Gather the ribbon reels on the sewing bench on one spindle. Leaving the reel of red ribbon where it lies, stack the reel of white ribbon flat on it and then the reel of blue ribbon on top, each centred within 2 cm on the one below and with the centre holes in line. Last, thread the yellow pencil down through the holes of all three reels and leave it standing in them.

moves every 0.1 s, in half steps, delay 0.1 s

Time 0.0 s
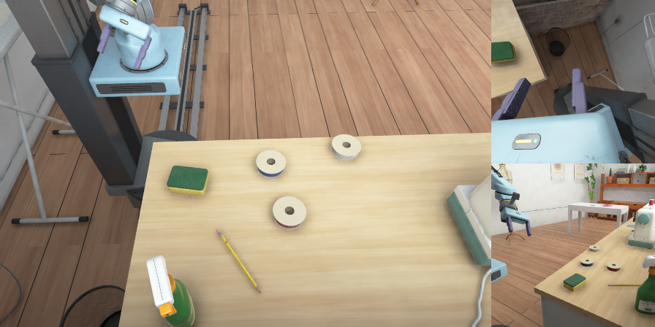C552 R419605412460566437410460516072e407520498

hold
R513504499500498500500
R534512496501492498500
R562520494499484497500
R586528491499480497500
R600534491501476496500
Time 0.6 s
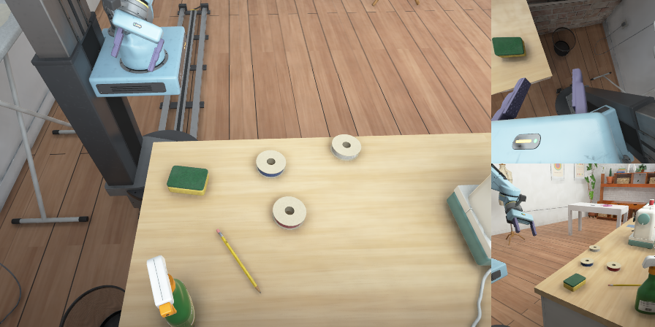C552 R431609411467567433408462507072e412520492

R609538489499474494500
R610536491499474494500
R613536490501472496500
R610536491501472496500
R609536492499474494500
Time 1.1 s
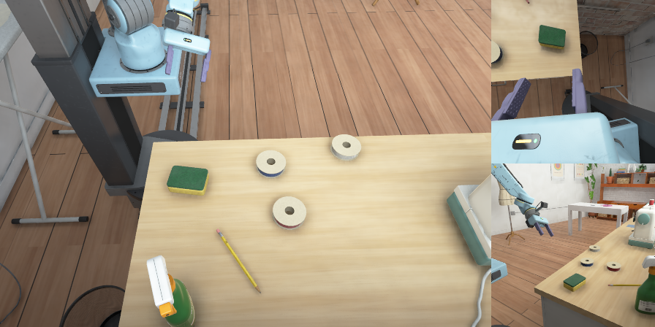C552 R461619408487568428407466484072e427523479

R610536491500474493500
R610536491500472493500
R612536492499472494500
R612536492501472496500e558530457
R610536491501472496500e555534458
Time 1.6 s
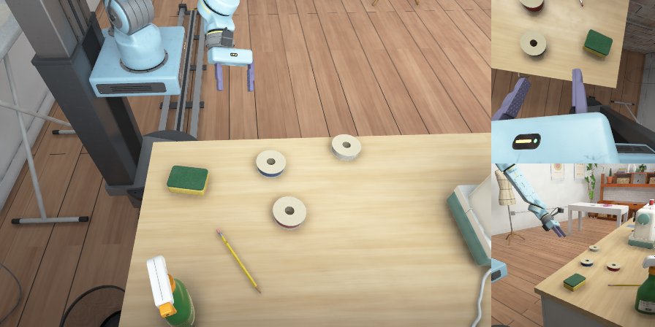C552 R491629406509568428412471462072e444530469

R610536491499472494500e556536461
R611534493499472494500
R610534491499472494500
R609536492499474494500
R611536493499472494500
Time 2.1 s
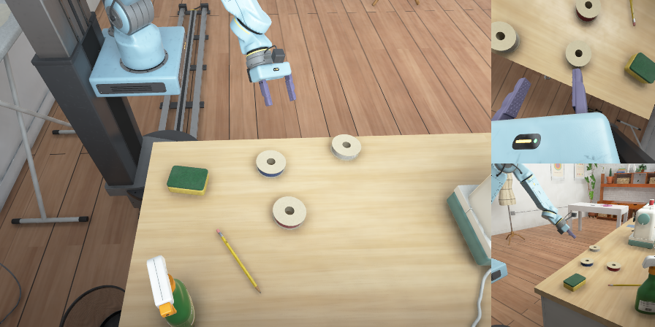C552 R521639404529567432423475441072e460541459

R609534492499472494500
R610534491499472494500e546554461
R611534493499472494500e546558461
R609536492499472494500e545562465
R599534493501474496500e542562470
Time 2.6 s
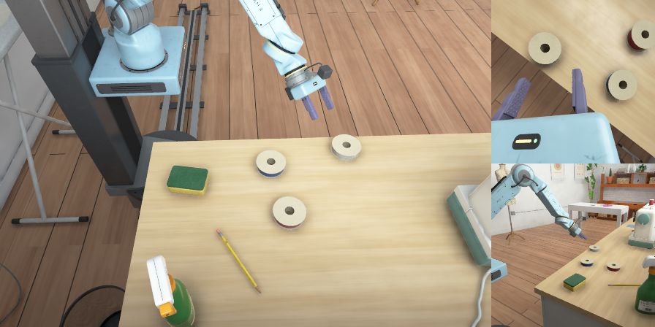C552 R551649402549565442439478424072e474556450

R587534494501478496500e535560473
R565526493498484496500e526548479
R539518495498490499500
R519508496499494497500
hold
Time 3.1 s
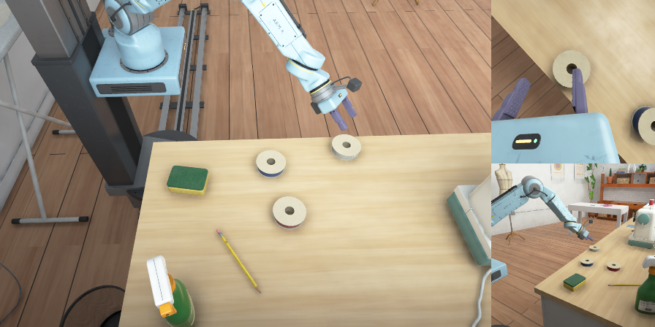C552 R566656401557564449449479417072e481568446

hold
R500498500
hold
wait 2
R507516497499500502473
R513534495
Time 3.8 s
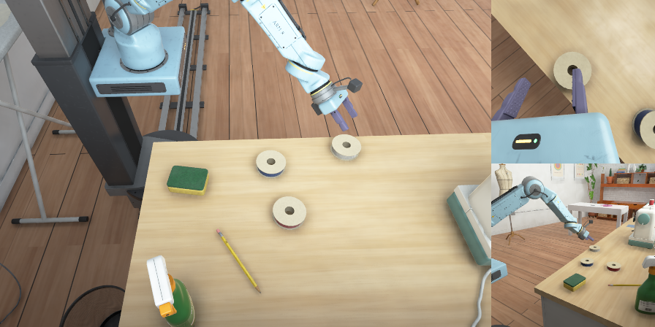C552 R567656401557564449449479417068e481569445

R518546495
R515542496
R511536498
R509526497
R507518497
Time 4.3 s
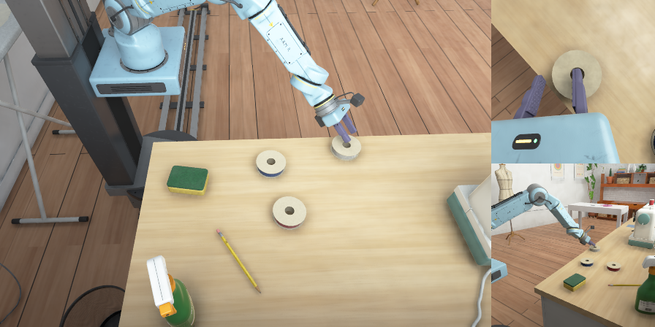C552 R570667400557564449449479417045e486578443

R506514499
R503508499
hold
R500502500502500501500
R500500500502500501460
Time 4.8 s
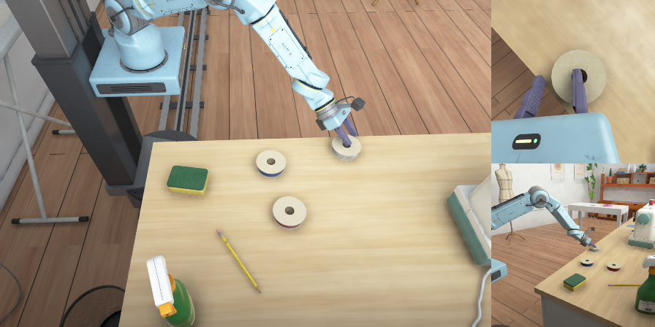C552 R571669399557564449449479417045e487579443

R500500500500500500460
R500500500500500500460
R500500500500500500464
R500500500
hold
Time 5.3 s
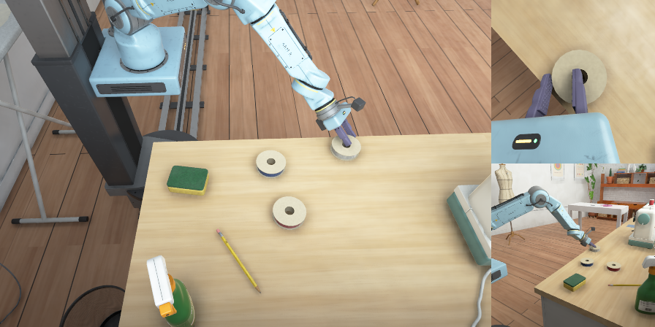C552 R571669399557564449449479417031e487579443

hold
hold
R499484497
R496466492
R481452478500506500500
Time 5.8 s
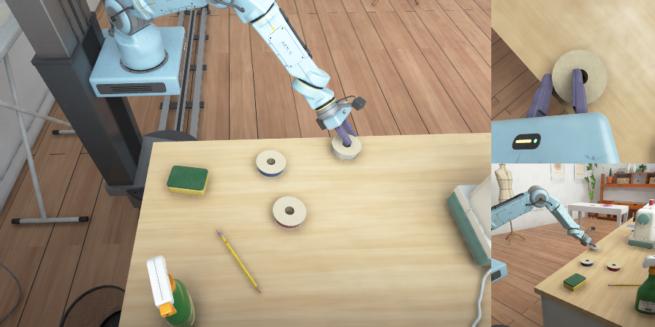C552 R571665399557564449449479417031e486577443

R465452459500512500500
R450464442500516500500
R439478427500520500500
R435492422500520500500e473492472
R433496421500520500500e473496469
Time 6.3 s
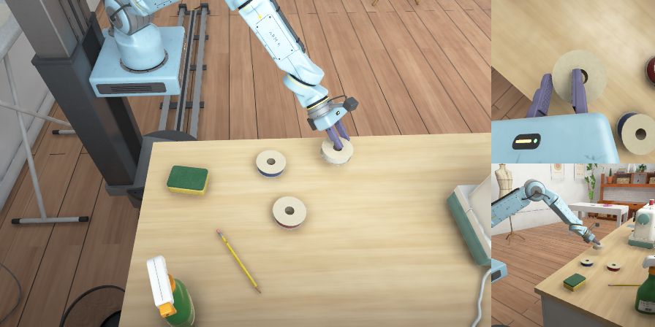C552 R557657383549564441437479425031e479570441

R431498419500522500500e477500470
R436500423499522502500
R444502433499518502500
R452504446500514500500
R467504463500510500500
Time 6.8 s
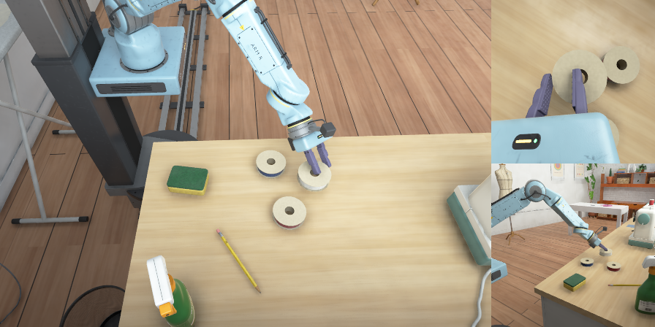C552 R541658364537565433425479437031e474571434

R481504478500508500500
R494502491
hold
hold
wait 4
R491502489
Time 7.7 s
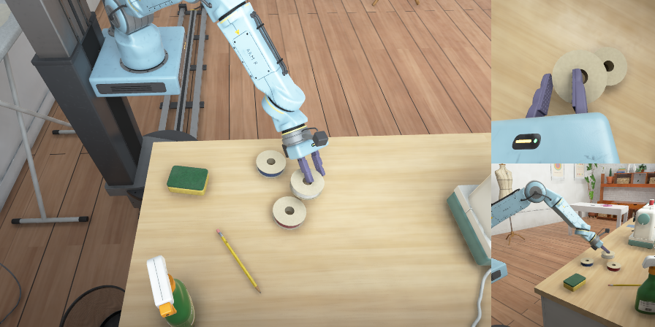C552 R539658360535565432423479440031e474571433

R479504474
R466508458
R462508450
R464508454499498497500
R473510465
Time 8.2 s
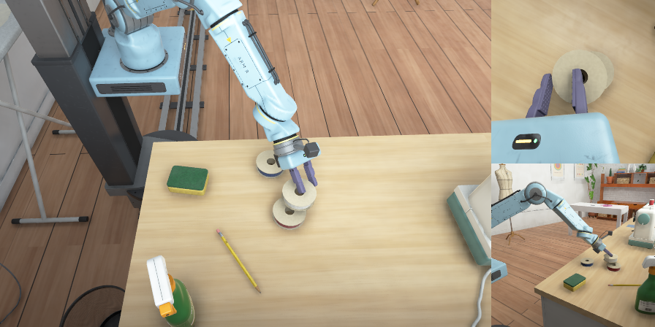C552 R532660351535564432423479440031e468574426

R481512478
R492514490
R498514496
R498512499
hold
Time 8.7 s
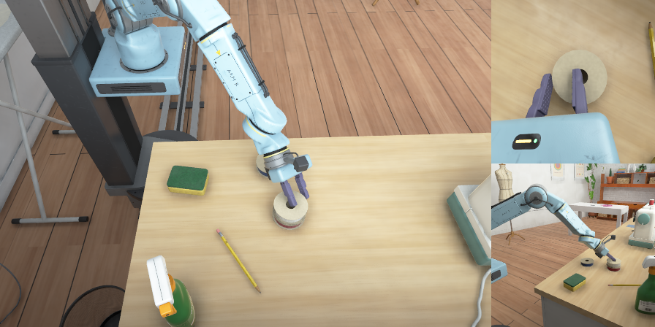C552 R528663347536564432423480439031e466576423

R500504500
R500504500
hold
R500504500500500500515
R500504500500500500514
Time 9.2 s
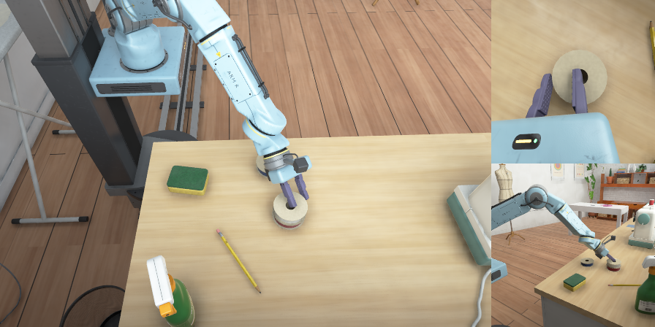C552 R528663347536564432423479440031e466577423

hold
hold
hold
hold
R498484503
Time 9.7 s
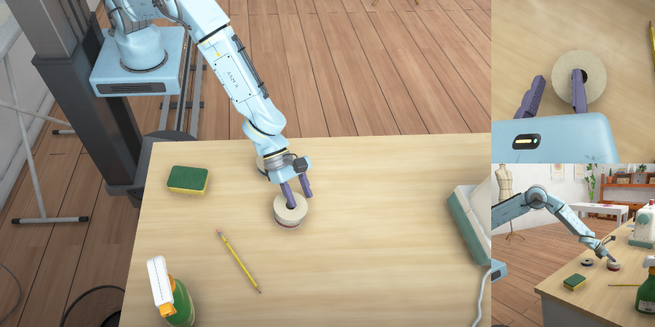C552 R528663347536564432423480440045e466577422

R492466512
R483452532
R476458556502498501500
R471476582503496502500
R467496598503494502500e460448516
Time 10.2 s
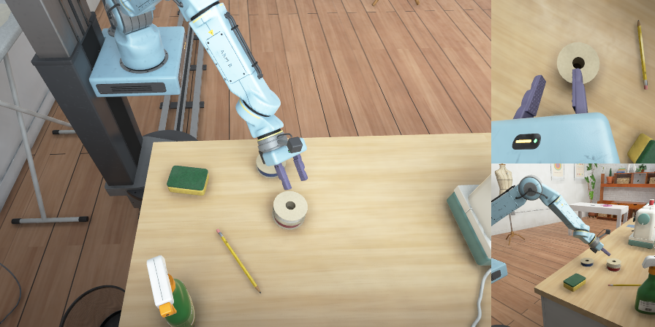C552 R523654359537565433424479438045e460563428

R467506606503494502500e464456514
R466510603503494502500
R472516595503494502500
R475522580503494502500
R483522554
